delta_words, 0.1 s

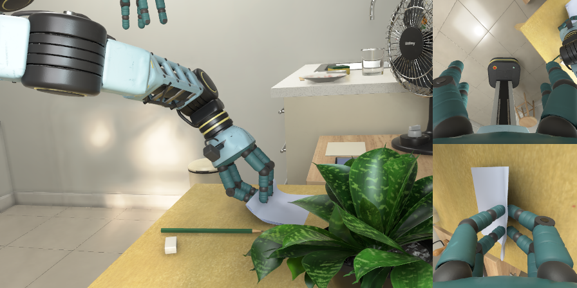R 61 269 778, 49 85 -18, -80 52 29, 0, tips 19 -7 131, 19 9 131, -19 8 131, -19 -7 132. L -152 -63 1002, 0 100 0, 48 0 -88, 112, tips 19 66 131, 19 -66 131, -19 -66 131, -19 66 131. Camera 297, -2 21 98, 100 8 0

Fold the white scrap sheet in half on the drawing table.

R left 5 down 4 away 2 tipaway 5 tipleft 12t500515493i500478489m500479489r500521489 L right 0 tipaway 0
